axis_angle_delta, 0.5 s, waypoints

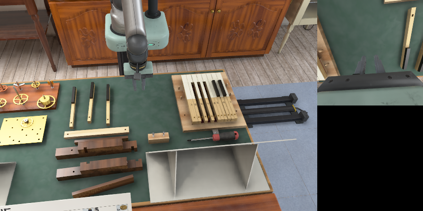R 464 36 88, 0 0 -100, 0 -100 0, 23. Base. Camera 1243 6 891, -64 9 -76, 12 99 2

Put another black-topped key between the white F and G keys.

position: -1.4 -13.6 -1.5; rotation: -0.96 0.11 -0.27 0.1
